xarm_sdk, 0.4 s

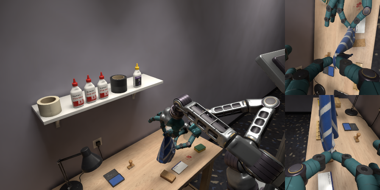R 133 -610 1125, 84 -15 -53, -13 -99 7, 0, tips 0 -17 233, 37 124 232, 0 10 236, -37 124 232. L 290 -596 1339, -19 -46 -87, -5 89 -46, 0, tips 0 17 233, 37 -125 232, 0 -10 236, -37 -124 232. Camera 1111 103 2103, -60 -68 -42, -75 66 -1
right.set_servo_cartesian([133.1, -609.7, 1125.0, 172.6, -58.0, -1.3])
right.set_gripper_position(0)
right.move_thumb(0.0, -17.2, 232.6)
right.move_index(36.8, 123.9, 231.9)
right.move_middle(0.0, 10.1, 235.6)
right.move_ring(-36.8, 124.5, 232.2)
left.set_servo_cartesian([290.1, -596.0, 1338.6, -151.9, -11.3, 177.4])
left.set_gripper_position(0)
left.move_thumb(0.0, 16.8, 232.9)
left.move_index(36.8, -124.7, 232.2)
left.move_middle(0.0, -10.3, 236.2)
left.move_ring(-36.8, -123.9, 232.2)

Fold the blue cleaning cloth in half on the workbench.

right.set_servo_cartesian([133.1, -609.6, 1124.9, 172.6, -58.0, -1.3])
right.move_thumb(0.0, -8.0, 228.8)
right.move_middle(0.0, -4.3, 229.7)
right.move_ring(-36.9, 124.8, 231.7)
left.set_servo_cartesian([290.2, -596.0, 1338.7, -151.9, -11.3, 177.4])
left.move_thumb(0.0, 6.6, 229.1)
left.move_index(36.9, -124.5, 232.3)
left.move_middle(0.0, 5.0, 229.5)
left.move_ring(-36.9, -124.5, 232.3)
